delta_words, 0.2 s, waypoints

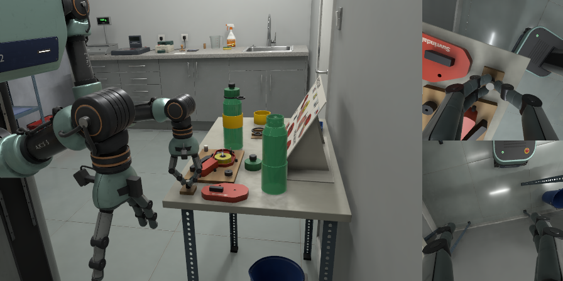R -167 373 498, 0 100 0, 37 0 93, 126, tips 0 -75 146, 12 74 147, -12 74 147. L -100 495 964, 0 100 0, -100 0 -4, 5, tips 0 11 145, 12 -10 146, -12 -13 146. Base. Camera 536, -2 36 93, 100 5 0

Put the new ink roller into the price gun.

R right 0 tipaway 0 L up 3 tipaway 0 close 5t500493497i500505498m500506498 B500500500
